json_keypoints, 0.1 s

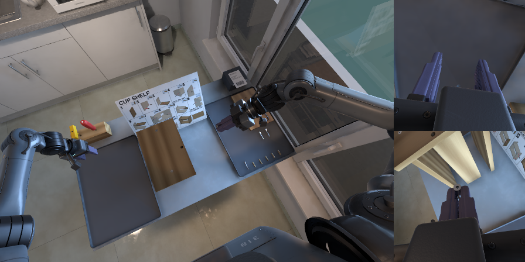R 380 -196 354, 8 74 -67, 93 -29 -21, 6. L 558 382 173, 0 -4 -100, 2 -100 4, 47. Base. Camera 209 -21 964, 30 -13 -94, -40 -92 0
{"right": {"points": [370.4, -284.7, 434.0, 367.6, -192.0, 356.7, 391.5, -199.5, 351.2]}, "left": {"points": [558.5, 386.0, 293.2, 558.8, 348.1, 174.4, 557.5, 415.3, 172.1]}, "base": [0.0, 0.0, 0.000]}

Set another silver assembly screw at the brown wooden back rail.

{"right": {"points": [372.2, -255.5, 438.1, 367.3, -156.8, 368.8, 391.5, -161.6, 364.9]}, "left": {"points": [558.4, 385.9, 293.2, 558.7, 348.1, 174.4, 557.4, 415.3, 172.1]}}
